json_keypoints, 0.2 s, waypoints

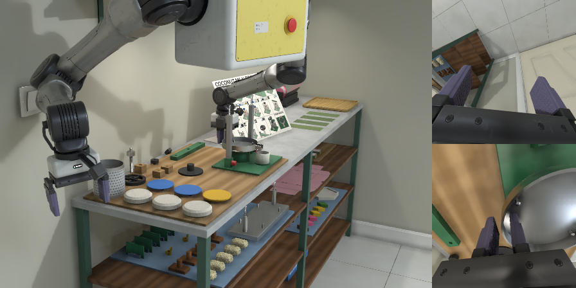R 482 -489 89, -1 1 -100, -96 -29 1, 21. L 56 447 228, -1 -9 -100, 30 95 -9, 94. Base. Camera -874 1055 668, 65 -71 -28, -74 -67 2
{"right": {"points": [483.6, -489.9, 208.5, 501.3, -482.9, 88.3, 462.4, -494.7, 88.8]}, "left": {"points": [57.6, 458.1, 347.5, 73.0, 501.2, 222.7, 38.8, 392.9, 233.3]}, "base": [0.0, 0.0, 0.000]}

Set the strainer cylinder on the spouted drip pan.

{"right": {"points": [483.7, -489.9, 216.5, 501.3, -482.9, 96.3, 462.4, -494.7, 96.7]}, "left": {"points": [57.6, 458.1, 347.6, 73.0, 501.1, 222.8, 38.8, 392.9, 233.4]}, "base": [0.0, -0.1, 0.000]}
